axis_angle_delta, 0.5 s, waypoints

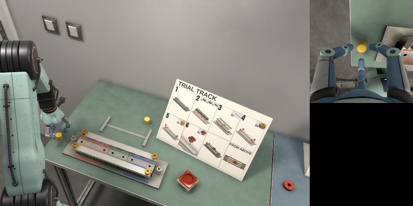R 364 232 53, 0 0 -100, -42 -91 0, 45, tips 0 -31 146, 26 14 146, -26 15 146. Base. Camera -194 -376 1011, 67 20 -71, 34 -94 6

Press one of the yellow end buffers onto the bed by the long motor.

position: 0.1 0.0 -0.3; rotation: 0.68 -0.73 -0.07 0.2; gripper: 4.5; thumb: 0.0 0.0 0.0; index: 0.1 0.1 0.0; middle: 0.0 0.0 0.0
base: 0.0 0.0 0.0
